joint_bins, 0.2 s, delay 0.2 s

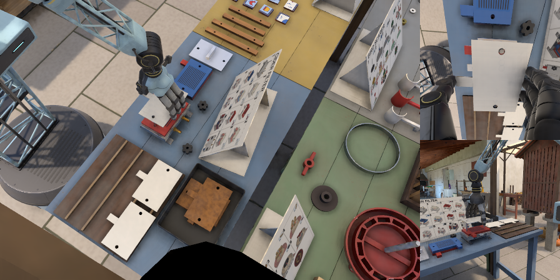R joints -12 41 14 104 -17 36 40, 673 248 140, 2 -1 -100, 100 -7 2, 142, tips 0 -84 177, 30 81 179, 0 81 179, -30 81 179. Torso joints 580. Base. Camera 1105 -264 1222, -16 38 -91, 89 45 3

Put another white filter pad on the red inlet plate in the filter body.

128 128 128 128 128 128 128 212 128 128 128 128 128 128 128 128 128 128 128 128 128 128 128 128
